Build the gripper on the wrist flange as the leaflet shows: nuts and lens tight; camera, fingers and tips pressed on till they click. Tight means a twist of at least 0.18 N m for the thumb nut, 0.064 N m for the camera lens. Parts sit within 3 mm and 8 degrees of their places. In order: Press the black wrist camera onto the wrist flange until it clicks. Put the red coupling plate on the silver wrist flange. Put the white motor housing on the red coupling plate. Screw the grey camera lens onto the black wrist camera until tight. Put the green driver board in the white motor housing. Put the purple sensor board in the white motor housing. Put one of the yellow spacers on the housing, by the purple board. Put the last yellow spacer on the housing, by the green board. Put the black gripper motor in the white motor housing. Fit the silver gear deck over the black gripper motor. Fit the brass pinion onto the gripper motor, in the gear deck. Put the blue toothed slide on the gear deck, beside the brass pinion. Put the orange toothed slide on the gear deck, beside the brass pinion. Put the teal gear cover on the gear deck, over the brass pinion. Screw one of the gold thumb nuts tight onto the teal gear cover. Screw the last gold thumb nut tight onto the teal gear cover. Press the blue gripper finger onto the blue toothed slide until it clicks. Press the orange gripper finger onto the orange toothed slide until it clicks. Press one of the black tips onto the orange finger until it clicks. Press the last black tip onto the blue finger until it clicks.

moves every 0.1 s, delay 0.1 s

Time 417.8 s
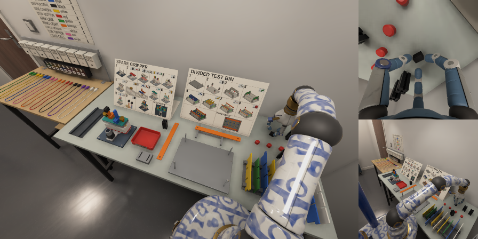C548 R630659370500600500529500596034t500475647i521512647m479513647e585574306

R499515502
R500510501
R500506500
hold
hold
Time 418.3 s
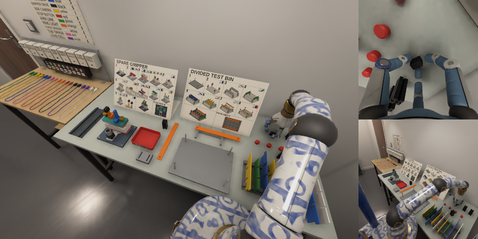C548 R629665371499600500527500596034t500475647i521512647m479513647e586577307

hold
Rt500511500i492495500m507495500
hold
Rm508495500
Rm506497499
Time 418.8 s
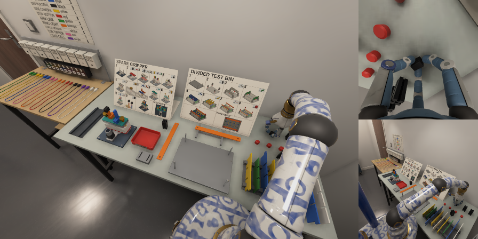C548 R629665371499600500527500596019t500484647i515508647m484509648e586577307

Rt500504499m509495498
Rt500506498i498499499m511493496
Rt500508497i497499498m512491494
Rt500509496i496499498m511489493
Rt500510495i495499497m510488493
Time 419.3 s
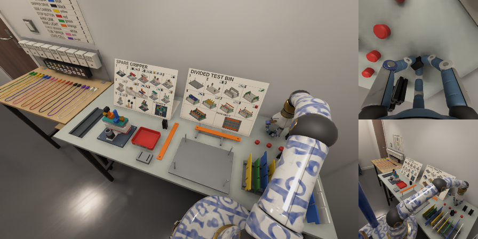C548 R629665371499600500527500596015t500485647i514508647m488509648e586577307

Rt500511494m508487493
hold
hold
R500495499
R499489498
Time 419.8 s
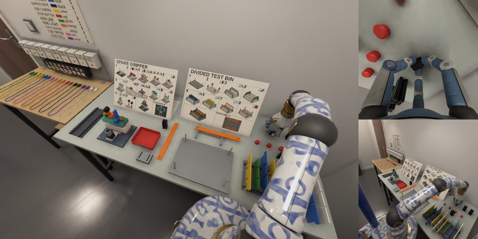C548 R629665371499600500527500596015t500486646i513509646m486509648e586577307

R497481493
R495476486
R491477474
R488481464
R487487464
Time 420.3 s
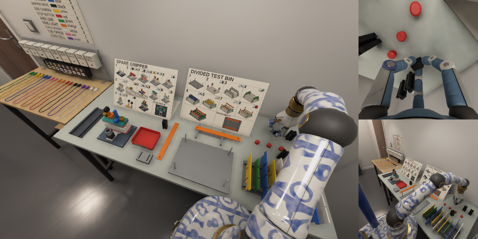C548 R626655363500600500527500596015t500486646i513509646m486509648e583566301

R489493470
R494498483
R498499494
hold
hold
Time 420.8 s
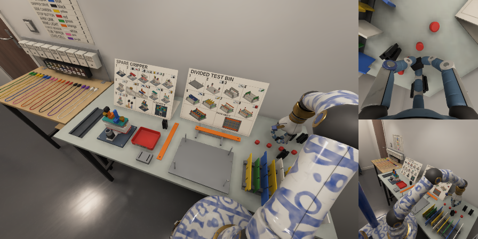C548 R623652352500600500527500596015t500486646i513509646m486509648e579555292

B500502500
B499508500
B498518500
B497528500
B496536499
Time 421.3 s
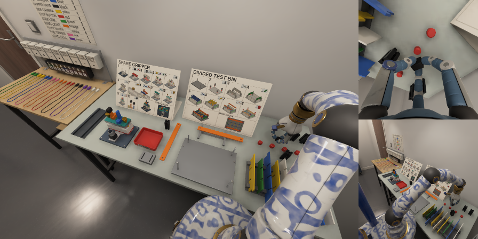C548 R623652352499600500527500596015t500486646i513509646m486509648e580555292

B495542499
B494547500
B494550500
B494550499
B494549499
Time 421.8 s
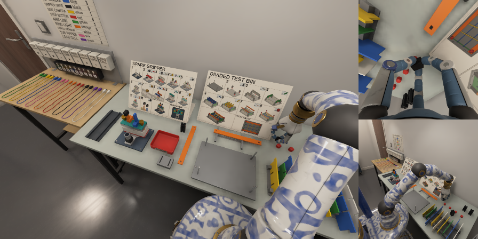C548 R623652352500600500527500596015t500486646i513509646m486509648e582555292

B495545500
B495539500
B496532500
B497524500
B499514500
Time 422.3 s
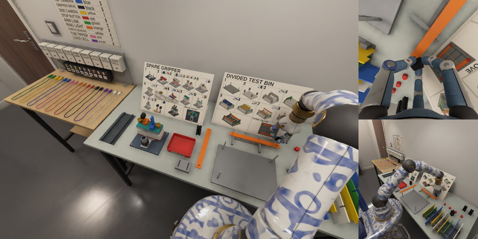C548 R623652352500600500527500596015t500486646i513509646m486509648e580555293

hold
hold
hold
hold
hold
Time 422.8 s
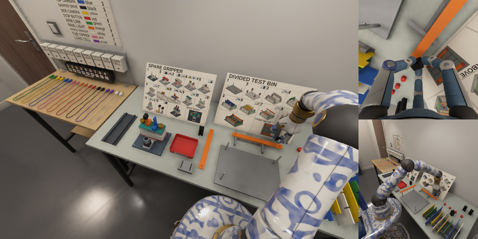C548 R623652352500600500527500596015t500486646i513509646m486509648e579555293

hold
R485490501500499500500
R470480502500497500500
R460473503500494500500
R457471503500490500500
R456471503500486501500
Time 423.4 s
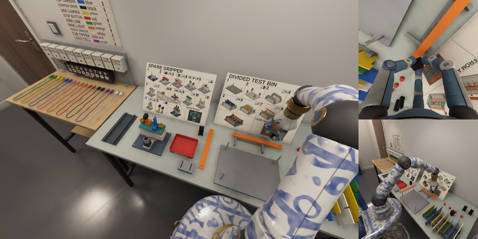C548 R612645353500600500522500598015t500486646i513509646m486509648e572549290

R457471503500483501500
R461473504500482501500
R463475503500481501500
R465477503500481501500
R465477503500481501500
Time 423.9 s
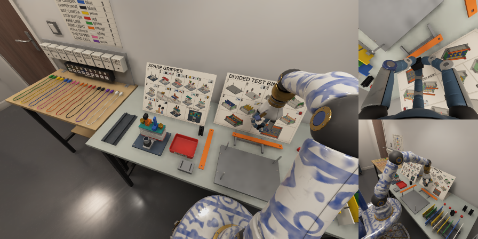C548 R590630355499600501491499600015t500486646i513509646m486509648e562541282

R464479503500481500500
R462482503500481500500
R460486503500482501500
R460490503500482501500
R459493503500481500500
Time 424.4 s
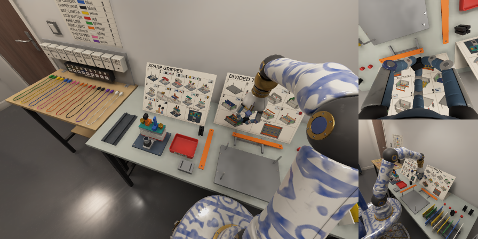C548 R569620357499600501457498590015t500486646i513509646m486509648e555538278

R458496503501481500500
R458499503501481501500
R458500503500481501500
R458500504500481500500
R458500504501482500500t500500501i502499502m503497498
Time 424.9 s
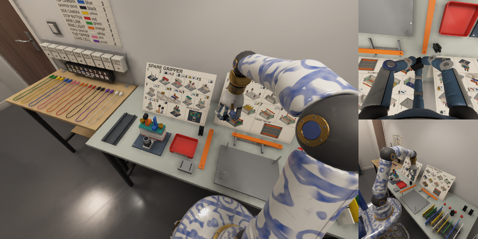C548 R546618358498600502427497569014t500486646i512509645m486509648e550537278

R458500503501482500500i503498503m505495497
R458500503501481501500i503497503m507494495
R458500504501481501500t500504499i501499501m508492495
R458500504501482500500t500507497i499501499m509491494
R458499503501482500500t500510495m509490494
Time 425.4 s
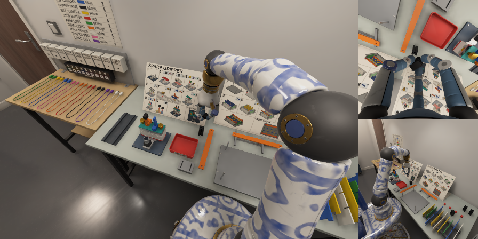C548 R523618360498600502408497539016t500483648i515506648m488508647e546539282

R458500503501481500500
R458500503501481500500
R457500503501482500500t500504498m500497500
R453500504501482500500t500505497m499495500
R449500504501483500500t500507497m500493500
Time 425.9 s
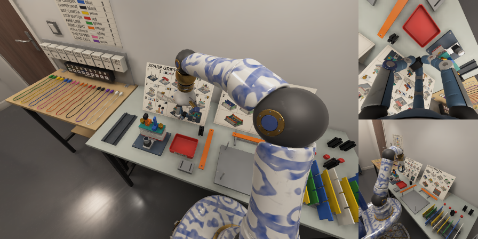C548 R500618362497600503400497505015t500484647i514508647m488509647e540543289

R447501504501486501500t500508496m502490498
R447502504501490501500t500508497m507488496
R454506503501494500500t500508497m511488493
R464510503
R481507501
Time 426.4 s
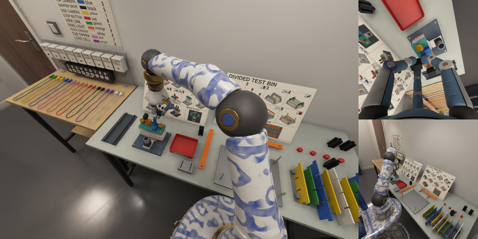C548 R471620364497600503402498481016t500487647i514508647m483507649e524554301

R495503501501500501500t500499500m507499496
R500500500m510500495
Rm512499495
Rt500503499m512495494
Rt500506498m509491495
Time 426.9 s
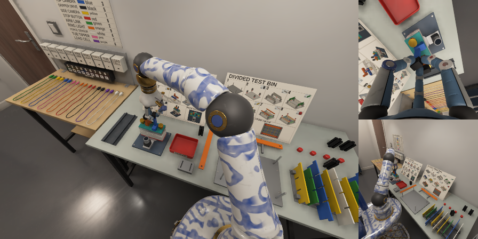C548 R467621365497600504402497481016t500484647i514508647m490511646e523555301

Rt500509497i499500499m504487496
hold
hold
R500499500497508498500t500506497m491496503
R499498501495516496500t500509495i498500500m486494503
